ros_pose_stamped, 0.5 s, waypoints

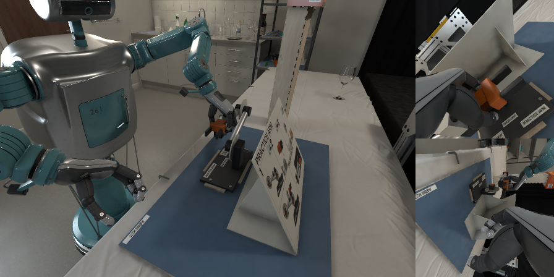R 569 -299 211, 70 -6 -71, 8 100 0, 55, tips 16 12 124, 21 82 125, 5 81 125. L 593 123 188, 0 0 -100, -100 -4 0, 26, tips 15 -23 124, 21 -64 125, 4 -65 125. Base. Camera 850 -476 558, -39 75 -53, 88 47 1
right_pose: {position: {x: 0.5686, y: -0.2995, z: 0.2113}, orientation: {x: 0.037, y: 0.924, z: -0.016, w: 0.381}}
right_gripper: {position: 0.0547}
right_thumb: {thumb_x: 0.0155, thumb_y: 0.0117, thumb_z: 0.1242}
right_index: {index_x: 0.0214, index_y: 0.0815, index_z: 0.1252}
right_middle: {middle_x: 0.0045, middle_y: 0.0814, middle_z: 0.1252}
left_pose: {position: {x: 0.5929, y: 0.1231, z: 0.1885}, orientation: {x: -0.722, y: 0.692, z: 0.000, w: 0.002}}
left_gripper: {position: 0.0264}
left_thumb: {thumb_x: 0.0152, thumb_y: -0.0231, thumb_z: 0.1243}
left_index: {index_x: 0.0209, index_y: -0.0642, index_z: 0.1253}
left_middle: {middle_x: 0.0040, middle_y: -0.0648, middle_z: 0.1254}
base: {forward: 0.0000, left: 0.0000, turn_left: 0.000}

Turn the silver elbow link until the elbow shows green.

right_gripper: {position: 0.0552}
right_thumb: {thumb_x: 0.0156, thumb_y: 0.0110, thumb_z: 0.1242}
right_index: {index_x: 0.0214, index_y: 0.0815, index_z: 0.1249}
right_middle: {middle_x: 0.0046, middle_y: 0.0820, middle_z: 0.1251}
left_pose: {position: {x: 0.5936, y: 0.1233, z: 0.2005}, orientation: {x: -0.721, y: 0.692, z: -0.018, w: -0.016}}
left_gripper: {position: 0.0114}
left_thumb: {thumb_x: 0.0182, thumb_y: -0.0527, thumb_z: 0.1146}
left_index: {index_x: 0.0199, index_y: -0.0452, index_z: 0.1184}
left_middle: {middle_x: 0.0050, middle_y: -0.0538, middle_z: 0.1214}
base: {forward: 0.0000, left: -0.0001, turn_left: 0.000}
